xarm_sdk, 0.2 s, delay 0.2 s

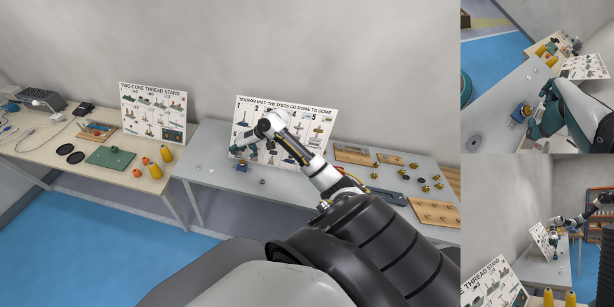R 432 -347 100, 1 0 -100, 62 79 0, 33, tips 16 13 113, 16 78 110, 6 44 74, -10 41 66, -21 39 60. Base. Head -32 50. Camera 57 -46 688, 54 -34 -77, -53 -85 0
arm.set_servo_cartesian([431.8, -346.8, 99.6, 179.9, 0.4, 142.0])
arm.set_gripper_position(295)
arm.move_thumb(16.3, 12.8, 112.9)
arm.move_index(15.7, 78.4, 110.4)
arm.move_middle(5.7, 43.7, 74.1)
arm.move_ring(-10.2, 40.6, 65.6)
arm.move_little(-21.2, 39.3, 59.9)
base.move(0.0, 0.0, 0.0)
head.move(-32.1, 50.0)

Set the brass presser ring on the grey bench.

arm.set_servo_cartesian([431.8, -346.6, 96.6, 179.9, 0.4, 141.9])
arm.set_gripper_position(183)
arm.move_thumb(16.4, 22.1, 106.0)
arm.move_index(16.8, 70.0, 106.6)
arm.move_middle(6.2, 43.7, 73.0)
arm.move_ring(-10.2, 40.6, 65.7)
arm.move_little(-21.1, 39.3, 58.9)
